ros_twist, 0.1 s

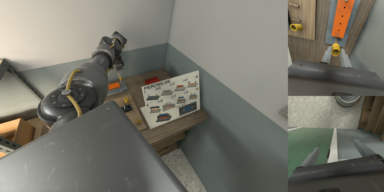R 511 -341 358, 0 0 -100, 0 100 0, 110. L 414 779 150, 1 -1 -100, 26 97 0, 27. Base. Head 52 48. Camera 98 63 722, 42 53 -74, 78 -62 0

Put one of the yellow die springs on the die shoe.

right_twist: {linear: {x: 0.000, y: 0.000, z: 0.000}, angular: {x: 0.00, y: 0.00, z: 0.00}}
right_gripper: {position: 0.110}
left_twist: {linear: {x: 0.009, y: 0.006, z: -0.032}, angular: {x: 0.05, y: 0.06, z: 0.01}}
left_gripper: {position: 0.016}
cmd_vel: {linear: {x: 0.000, y: 0.000}, angular: {z: 0.00}}
head: {pan: 0.00, tilt: 0.00}
